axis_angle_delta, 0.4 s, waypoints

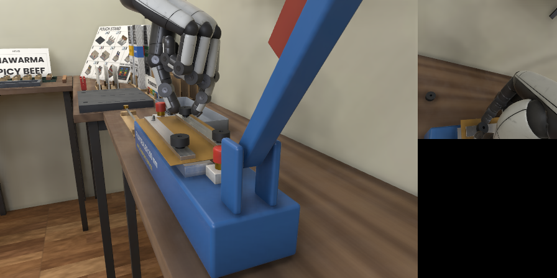R 572 -27 103, -2 -1 -100, 82 -58 -1, 6, tips 23 46 176, 23 84 179, 9 63 92, -14 58 81, -31 59 73. Base. Camera 411 -507 205, 37 88 -31, 92 -39 0

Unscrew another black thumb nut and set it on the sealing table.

position: 0.0 0.0 0.1; rotation: 0.03 -0.02 1.00 28.5; gripper: 0.0; thumb: 0.0 0.8 -0.2; index: 0.1 -1.0 -0.3; middle: 0.0 0.0 -0.2; ring: -0.1 0.1 -0.2; little: 0.0 0.1 -0.1
base: 0.0 0.0 0.0
